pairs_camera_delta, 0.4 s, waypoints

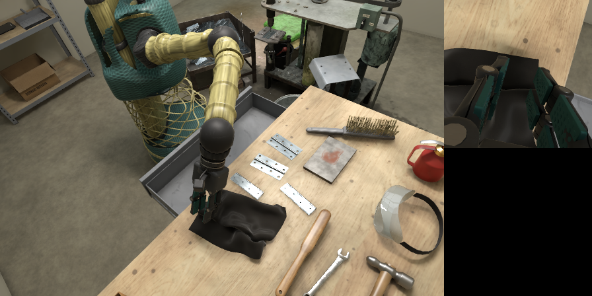R -49 172 782, -16 88 45, -77 -39 50, 34. Camera 1673, -13 -62 -77

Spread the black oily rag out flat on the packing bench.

position x=-13 y=-8 z=-20 rotation rx=+1.1 ry=-7.2 rz=-11.4 grip=+3
